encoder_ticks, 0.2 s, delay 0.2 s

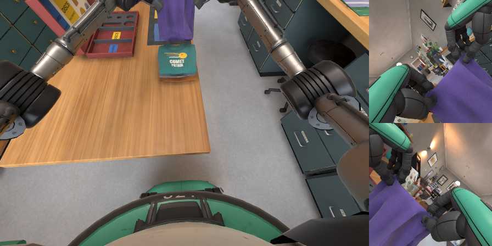R joints 69 18 -41 60 49 -26 -11, 797 -81 230, 63 22 -74, 63 41 66, 0, tips 24 49 120, 22 63 127, 5 54 125, -12 50 121, -28 52 109. L joints 74 18 -55 61 37 -23 13, 792 39 228, 64 -21 -74, -64 40 -66, 0, tips 17 -47 121, 21 -63 127, 3 -58 126, -13 -50 121, -27 -52 109. Torso joints 226. Base. Head -4 54. Camera 133 -5 477, 46 -4 -89, -7 -100 1
2836,2249,1582,2730,2608,1750,1926,0,24,49,120,22,63,127,5,54,125,-12,50,121,-28,52,109,2895,2253,1424,2737,2465,1789,2192,0,17,-47,121,21,-63,127,3,-58,126,-13,-50,121,-27,-52,109,226,0,0,2048,2003,2662

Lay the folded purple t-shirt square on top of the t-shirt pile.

2818,2256,1561,2724,2604,1794,1933,0,21,78,101,19,31,113,5,43,119,-12,50,121,-28,52,109,2863,2247,1437,2732,2418,1814,2205,0,21,-78,101,20,-32,113,5,-43,119,-13,-50,121,-27,-53,109,227,0,0,2048,2004,2662
